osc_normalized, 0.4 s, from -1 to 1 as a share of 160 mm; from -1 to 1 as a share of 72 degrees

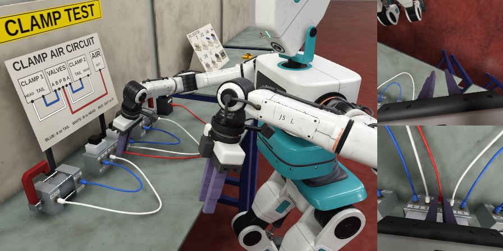R 627 -191 59, 29 -21 -93, 59 81 0, 13. L 438 320 192, 24 0 -97, 0 100 0, 30. Base. Camera 582 867 677, -18 -87 -46, -98 22 -4

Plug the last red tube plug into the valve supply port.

[0.077, -0.059, 0.000, 0.000, 0.000, 0.000, 1.00, 0.000, 0.000, 0.000, 0.000, 0.000, 0.000, 0.53, 0.000, 0.000, 0.000]
